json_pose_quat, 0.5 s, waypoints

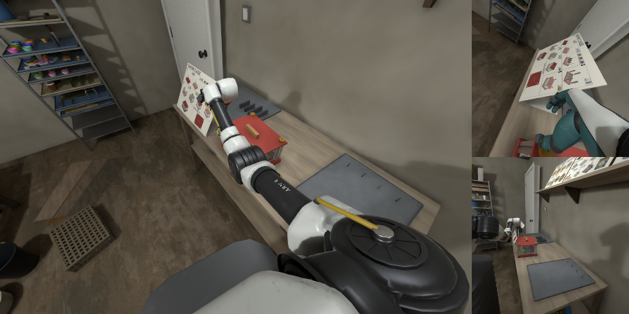R 709 -265 161, -1 0 -100, 100 -9 -1, 52, tips 19 12 125, 24 79 125, 6 79 125, -10 40 66, -21 39 59. Base. Camera 78 -37 638, 58 -30 -76, -45 -89 1
{"arm": {"position": [0.709, -0.265, 0.161], "rotation": [0.004, -0.738, -0.674, 0.002], "gripper": 0.052, "thumb": [0.019, 0.012, 0.125], "index": [0.024, 0.079, 0.125], "middle": [0.006, 0.079, 0.125], "ring": [-0.010, 0.040, 0.066], "little": [-0.021, 0.039, 0.059]}, "base": [0.000, 0.000, 0.000]}

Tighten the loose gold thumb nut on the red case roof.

{"arm": {"position": [0.701, -0.292, 0.161], "rotation": [0.000, -0.737, -0.676, -0.001], "gripper": 0.048, "thumb": [0.011, 0.016, 0.124], "middle": [0.007, 0.079, 0.125], "ring": [-0.010, 0.040, 0.065]}}
